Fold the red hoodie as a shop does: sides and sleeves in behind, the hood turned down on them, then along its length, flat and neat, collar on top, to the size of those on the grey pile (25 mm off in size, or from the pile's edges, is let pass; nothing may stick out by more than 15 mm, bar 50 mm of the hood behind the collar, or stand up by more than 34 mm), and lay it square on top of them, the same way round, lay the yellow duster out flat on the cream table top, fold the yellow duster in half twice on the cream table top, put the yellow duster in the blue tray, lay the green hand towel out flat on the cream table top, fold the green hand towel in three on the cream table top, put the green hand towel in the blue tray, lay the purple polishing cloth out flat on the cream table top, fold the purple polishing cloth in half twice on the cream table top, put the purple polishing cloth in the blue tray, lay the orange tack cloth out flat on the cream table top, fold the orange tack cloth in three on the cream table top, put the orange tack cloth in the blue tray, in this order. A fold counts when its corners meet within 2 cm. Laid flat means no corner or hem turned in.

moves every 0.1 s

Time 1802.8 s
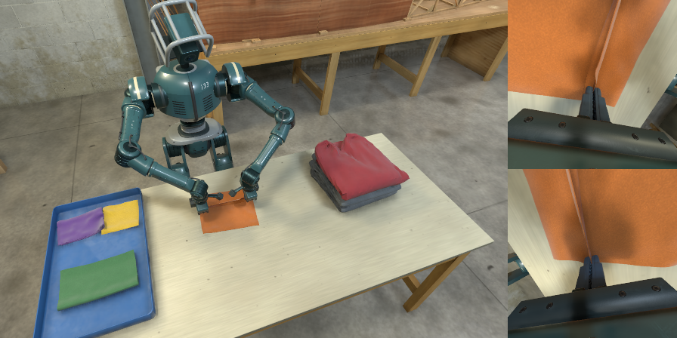C544 R441782471489595530531531410002e382693468 L493782488490595529468469590003e536695528

R498490508502501501500 L501490504503502500500
R498488509503502501500 L501488505503503501500
R498488510503503501500 L501488505503503501500
R498489510503503501500 L501488505503502501500
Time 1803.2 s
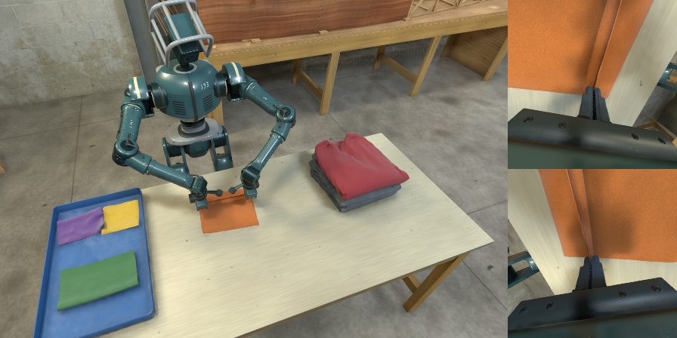C544 R440777474489594533528535411002e380691467 L493777490490594533472465589003e537694528

R498489510503502501500 L502487505503502501500
R498489512504502501500 L502489507504503501500
R498490514504502501500 L500490510505503500500
R497490514504502502500 L499490512505502500500
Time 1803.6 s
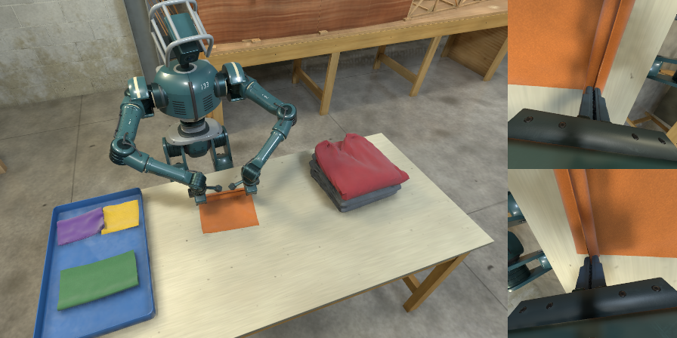C544 R440772480490592538525540412002e378689467 L493772493490592539476460588003e538692529

R497490515505502502500 L499490512504502501500
R498490516505502501500 L500490511504502501500
R498490515505502501500 L500490511505503501500
R497489516505503502500 L500489511505503501500
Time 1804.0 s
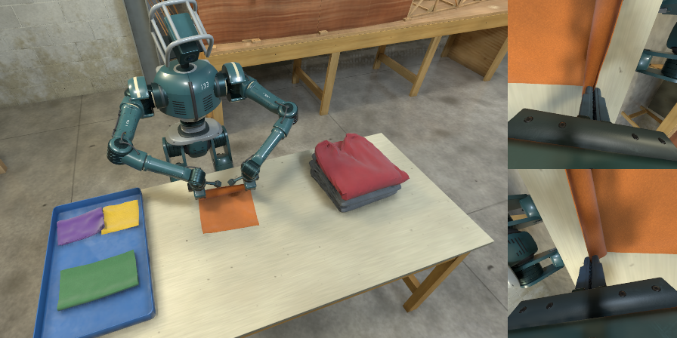C544 R439768486489589545522546414002e376689467 L493768498490589545479454586003e539690530

R496490515504503502500 L500490510505502501500
R497494509503501501500 L501494507
hold
hold
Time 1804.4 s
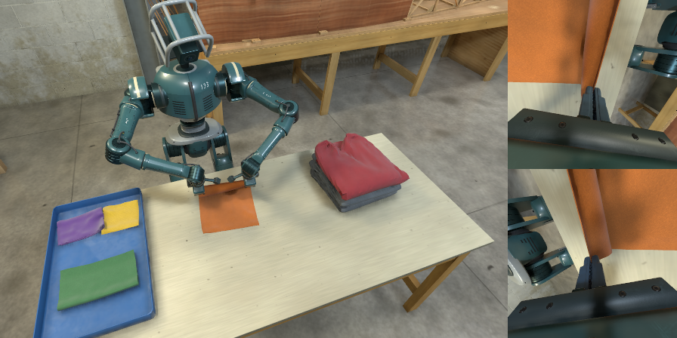C544 R438765490490587549519550415002e375688467 L492765501489587549481450585003e540689531

hold
hold
R499494504497500500500 L500495503497501499500
R500488507494500499500 L500489506494501498500
